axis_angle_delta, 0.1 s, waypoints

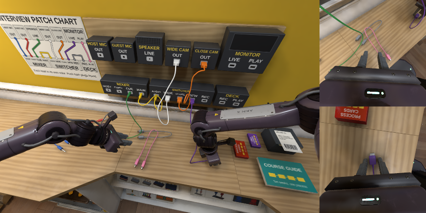R 422 -272 19, 1 -41 -91, -100 -2 0, 32. L 474 126 131, 35 -51 -78, -82 -57 0, 30. Base. Head -2 44. Camera 138 -3 656, 72 -3 -70, -4 -100 0

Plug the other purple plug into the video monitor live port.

right position: 0.0 0.0 -0.3; rotation: 0.13 0.39 0.91 0.9
left position: 0.0 0.0 0.1
head: 0.0 0.5
